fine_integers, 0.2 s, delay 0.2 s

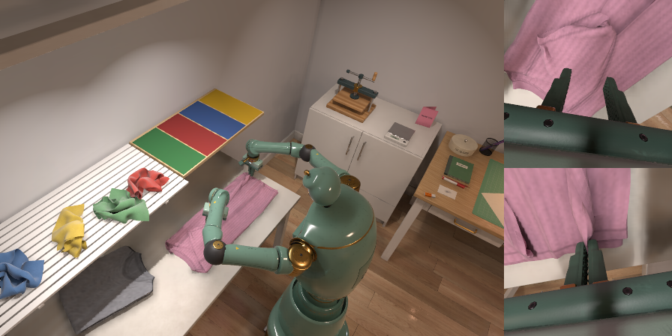R 650 -251 823, 0 0 -100, 100 0 0, 4. L 558 204 912, 17 0 -98, -85 -50 -15, 44. Base. Camera -101 987 2302, 37 -61 -70, -81 -58 8
64996,-25079,82295,-22197,-22215,-3,388,55816,20371,91197,-26307,15272,-2270,4390,0,0,0

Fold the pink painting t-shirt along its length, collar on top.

64409,-25246,81579,-21460,-21491,1598,569,55793,20344,91205,-26305,15272,-2270,4390,1,-1,-1
